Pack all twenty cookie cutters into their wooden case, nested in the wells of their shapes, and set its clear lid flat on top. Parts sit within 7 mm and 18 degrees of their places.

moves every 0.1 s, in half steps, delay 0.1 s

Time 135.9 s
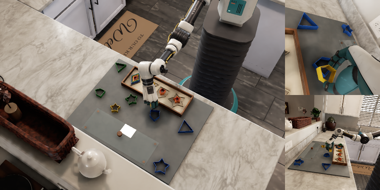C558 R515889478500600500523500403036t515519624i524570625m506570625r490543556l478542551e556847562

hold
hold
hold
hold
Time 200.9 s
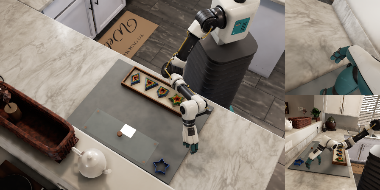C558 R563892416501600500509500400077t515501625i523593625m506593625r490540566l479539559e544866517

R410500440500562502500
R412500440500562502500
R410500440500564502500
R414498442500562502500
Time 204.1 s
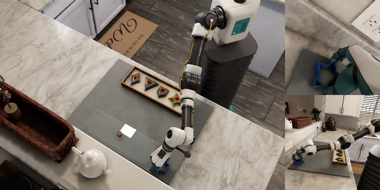C558 R524902391500600500427499432064t515507625i523585625m506585625r490540566l478539560e565848486

Rt500502500i500497500m500497500l501500499
R501494504t500507500i500495500m500495499r500500497l501500497
R501492504t501511500i500494500m500494499
R501476504r500500497
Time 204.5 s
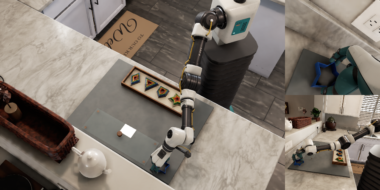C558 R524902391500600500427500432061t515507625i524584625m506583625r490540564l479539558e565849486

R501454504t500512499i499494499m501494499r500500497l501500497
R501434504t500511499
R501424504r500500497
R501444504i499494500r500500497l500500498
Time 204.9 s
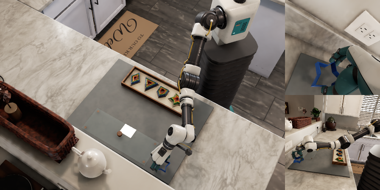C558 R524893391500600499427499432059t515509625i524583625m506583625r490540561l479539555e563849487

R501474504t501509500i499495501m500495500l500500498
Rt501508500i499496500m500496500r500501497l500500498
Rt501507500l500501499
Rt500507500l500501499
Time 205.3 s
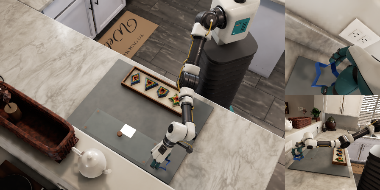C558 R524889391500600500427499432059t515508625i524583626m506582625r491540558l479539553e562848487

Rm501497500r499502499 B499500501
Rl500501500 B496498503
B491496505
B486494508
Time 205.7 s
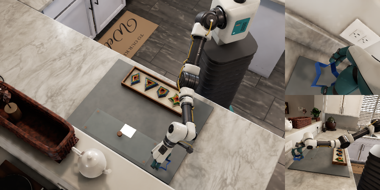C558 R525889391500600500427500431060t515508625i524583625m506583626r490542557l479540552e561848487

B480491511
B475489513
B471487516
B467485518
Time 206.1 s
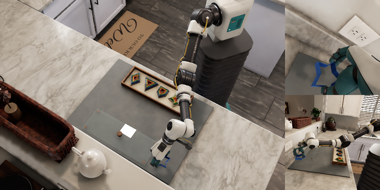C558 R524889395500600500430500429060t515508625i524583625m506583626r490542557l478541552e558848492

B463483521
B459482523
B457480524
B454479525
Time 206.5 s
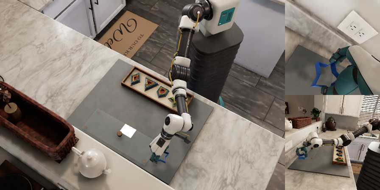C558 R523889400500600500434500425060t515508625i524583625m506583626r490542557l478541552e551848500

B452478527
R502496502 B449477528
B449476528
B448476529
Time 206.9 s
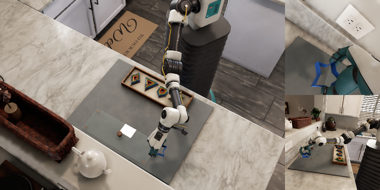C558 R521889408500600500440499420060t515508625i524583625m506583626r490542557l478541552e541848510

B448476530
B449476529
B450477528
B451478527
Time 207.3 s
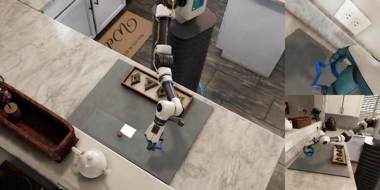C558 R518888418500600499448499415060t515508625i524583625m506583626r490542557l478541552e530848519

B453478526
B455479525
B458481523
B460482522
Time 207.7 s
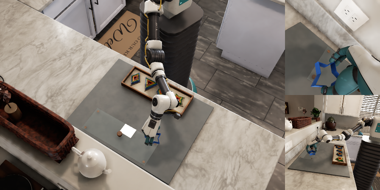C558 R514889426500600499454499411060t515508625i524583625m506583626r490542557l478541552e519848527

B465484519
B469486517
B474488515
B479491512
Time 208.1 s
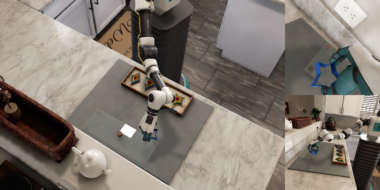C558 R511888431500600499459499409060t515508625i524583625m506583626r490542557l478541552e509848533

B483493509
B488495507
B493497504
hold
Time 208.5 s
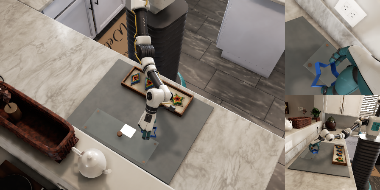C558 R510888433500600499462499408060t515508625i524583625m506583626r490542557l478541552e505848536

hold
hold
R508496513t501507500i498496500m501496499
R516496529500502500500
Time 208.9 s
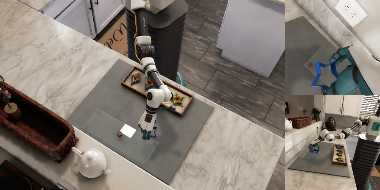C558 R511889433500600500462499408060t515508625i524583625m506583626r490542557l478541552e505848536

R531500549500504500500
R545500565502506500500t501508500
R557502579502508500500t501509500l500501499
R564502586500508500500t500510500i499495500
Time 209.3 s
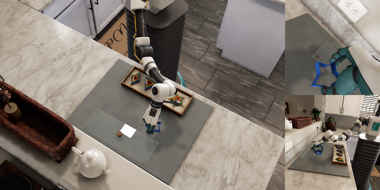C558 R518889444500600500459500409060t516508625i524583625m506582625r490542557l478541552e503855541

R567504591500508500500r500501499
R569502595502508500500
R567502593502508500500m501495499
R567502593502508500500
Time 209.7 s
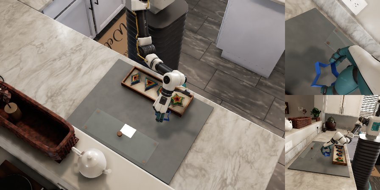C558 R531890462500600500453499412060t516508625i524583625m506582625r490543556l478542551e507866552

R567504593500508500500t500510499
R567502593500508500500
R562502584502508500500
R554502573502508500500
